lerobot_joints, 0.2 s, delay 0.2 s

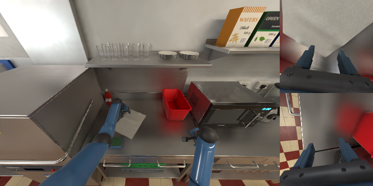R joints 20 6 132 0 -112 52, 465 -358 148, 41 -15 -90, 88 34 34, 66. L joints -2 47 50 12 -76 -3, 770 143 75, 36 -21 -91, 11 98 -19, 63. Torso joints 730. Camera 118 1 773, 82 1 -58, 1 -100 0
{"right_j1.pos": 20.2, "right_j2.pos": 5.7, "right_j3.pos": 132.3, "right_j4.pos": -0.2, "right_j5.pos": -112.0, "right_j6.pos": 51.6, "right_grip.pos": 70, "left_j1.pos": -2.3, "left_j2.pos": 46.9, "left_j3.pos": 50.5, "left_j4.pos": 11.8, "left_j5.pos": -75.6, "left_j6.pos": -2.5, "left_grip.pos": 67, "t1.pos": 730.1}

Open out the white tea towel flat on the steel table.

{"right_j1.pos": 20.2, "right_j2.pos": 5.7, "right_j3.pos": 132.3, "right_j4.pos": -0.2, "right_j5.pos": -112.0, "right_j6.pos": 51.6, "right_grip.pos": 70, "left_j1.pos": -1.1, "left_j2.pos": 48.6, "left_j3.pos": 49.3, "left_j4.pos": 9.5, "left_j5.pos": -80.6, "left_j6.pos": -19.6, "left_grip.pos": 75, "t1.pos": 730.1}
